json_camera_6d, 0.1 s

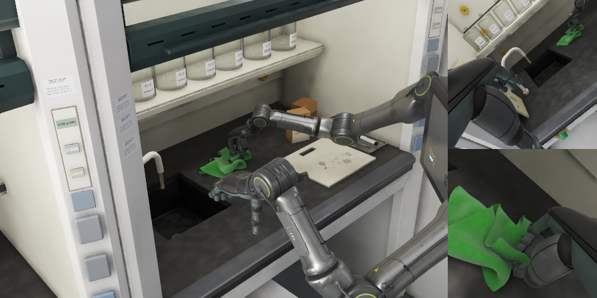R 62 31 2228, 4 87 49, -72 -31 62, 16, tips 19 41 147, 25 73 148, 5 76 148, -15 72 145, -33 75 130. L 45 158 1331, -9 76 64, 51 59 -63, 114, tips 18 13 147, 25 -124 148, 5 -125 149, -15 -125 145, -33 -123 122. Camera 1117, -5 -88 -47
{"right": {"position": [0.062, 0.031, 2.228], "rotation": [-0.690, 0.374, -0.620, -0.723, -0.314, 0.615], "gripper": 0.016, "thumb": [0.019, 0.041, 0.147], "index": [0.025, 0.073, 0.148], "middle": [0.005, 0.076, 0.148], "ring": [-0.015, 0.072, 0.145], "little": [-0.033, 0.075, 0.130]}, "left": {"position": [0.045, 0.158, 1.331], "rotation": [0.854, -0.274, 0.441, 0.512, 0.589, -0.626], "gripper": 0.114, "thumb": [0.018, 0.013, 0.147], "index": [0.025, -0.124, 0.148], "middle": [0.005, -0.125, 0.149], "ring": [-0.015, -0.125, 0.145], "little": [-0.033, -0.123, 0.122]}}

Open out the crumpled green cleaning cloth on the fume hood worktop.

{"right": {"position": [0.064, 0.031, 2.226], "rotation": [-0.689, 0.374, -0.622, -0.724, -0.314, 0.614], "gripper": 0.008, "thumb": [0.019, 0.046, 0.145], "index": [0.025, 0.069, 0.148], "middle": [0.005, 0.074, 0.148], "ring": [-0.015, 0.071, 0.145], "little": [-0.033, 0.073, 0.130]}, "left": {"position": [0.045, 0.158, 1.331], "rotation": [0.854, -0.274, 0.441, 0.512, 0.589, -0.625], "gripper": 0.114, "thumb": [0.018, 0.013, 0.147], "index": [0.025, -0.124, 0.148], "middle": [0.005, -0.124, 0.149], "ring": [-0.015, -0.125, 0.145], "little": [-0.033, -0.123, 0.122]}}
